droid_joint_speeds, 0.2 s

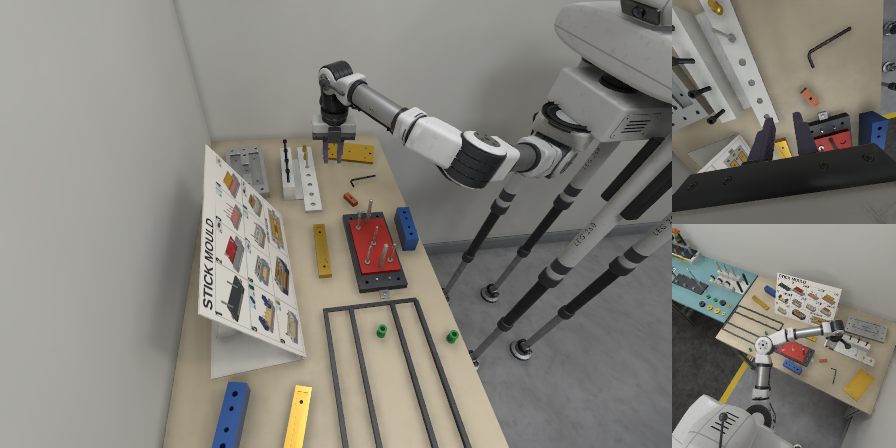R joints -29 107 87 86 73 94 38, 774 -149 1009, -1 0 -100, -99 11 1, 26. Torso joints 613. Base. Camera 924 589 1564, -15 -65 -74, -98 17 5

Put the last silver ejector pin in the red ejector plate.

[0.83, -0.04, 0.20, -0.84, 0.08, 0.02, -0.13, 0.77, 0.000, 0.000, 0.000, 0.00]
